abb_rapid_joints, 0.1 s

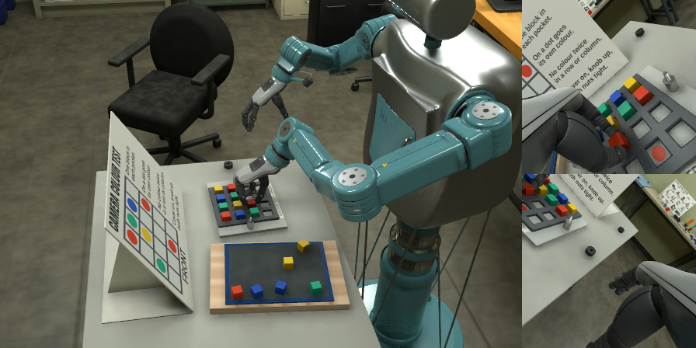R joints -3 51 10 144 44 -93 34, 353 -323 78, -11 0 -99, 99 0 -11, 96, tips 15 -12 123, 21 106 124, 4 106 125. L joints 81 9 -94 97 36 -84 89, 487 -43 36, 0 0 -100, -100 7 0, 9, tips 15 -30 124, 15 -62 126, 7 -45 63. Torso joints 301. Base. Camera 837 1112 1024, -25 -76 -60, -95 30 2
T_ROB_R: MoveAbsJ [-3.3,51.4,10.4,143.8,44.2,-93.0,34.5], vmax, fine, tool0;
T_ROB_R: g_MoveTo 96.0;
T_ROB_R: Set_thumb [15.0,-12.0,123.1];
T_ROB_R: Set_index [21.2,105.7,124.2];
T_ROB_R: Set_middle [4.0,106.3,125.3];
T_ROB_L: MoveAbsJ [80.7,8.6,-94.2,97.1,35.5,-83.7,89.2], vmax, fine, tool0;
T_ROB_L: g_MoveTo 8.7;
T_ROB_L: Set_thumb [15.4,-29.6,124.1];
T_ROB_L: Set_index [15.4,-61.7,125.5];
T_ROB_L: Set_middle [6.6,-44.8,62.8];
Set_torso [301.4];
Set_base [0.0,0.0,0.0];

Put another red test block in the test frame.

T_ROB_L: g_MoveTo 10.0;
T_ROB_L: Set_thumb [15.6,-29.3,124.0];
T_ROB_L: Set_index [15.6,-62.5,125.5];
T_ROB_L: Set_middle [6.5,-44.9,62.7];
Set_base [0.0,0.2,0.0];
